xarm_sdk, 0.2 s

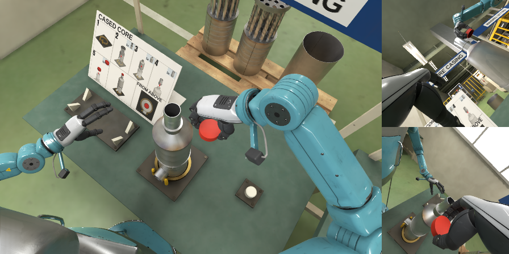R 401 -213 443, 0 0 -100, 37 93 -1, 42, tips 14 17 124, 21 74 125, 4 73 125. L 451 105 250, 69 -53 -49, -35 35 -87, 96, tips 15 12 123, 21 -106 124, 4 -106 126. Base. Camera 150 -188 956, 43 3 -90, 19 -98 6
right.set_servo_cartesian([400.7, -213.4, 442.7, -179.7, 0.0, 158.5])
right.set_gripper_position(372)
right.move_thumb(14.2, 16.5, 124.4)
right.move_index(20.5, 73.8, 125.1)
right.move_middle(3.9, 73.3, 124.9)
left.set_servo_cartesian([451.3, 105.2, 250.0, -119.2, 3.1, -129.5])
left.set_gripper_position(850)
left.move_thumb(15.2, 11.8, 123.1)
left.move_index(21.5, -105.5, 123.9)
left.move_middle(4.4, -106.2, 125.5)
base.move(0.0, 0.0, 0.0)

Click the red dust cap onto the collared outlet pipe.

right.set_servo_cartesian([412.8, -177.6, 466.8, -179.7, 0.0, 167.1])
right.set_gripper_position(242)
right.move_thumb(16.8, 48.8, 116.1)
right.move_index(20.0, 52.1, 119.2)
right.move_middle(4.0, 62.7, 121.7)
left.set_servo_cartesian([451.6, 105.4, 249.9, -119.2, 3.1, -129.6])
left.move_thumb(15.2, 12.0, 123.4)
left.move_index(21.1, -106.1, 123.9)
left.move_middle(4.4, -106.0, 125.6)
